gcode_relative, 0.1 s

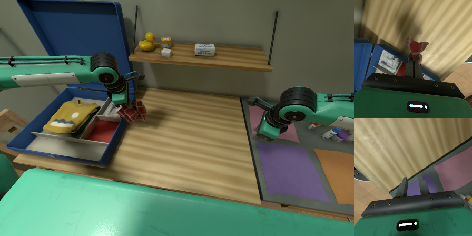R 455 -265 191, 18 0 -98, 91 -38 16, 30. L 499 281 226, 21 0 -98, -92 -33 -20, 2. Base. Head 9 52. Camera 129 11 647, 61 9 -78, 15 -99 0

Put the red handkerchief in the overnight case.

T2 G91 G1 X-0.4 Y19.8 Z-0.1 A0.5 B-1.4 C-3.0 S0.0
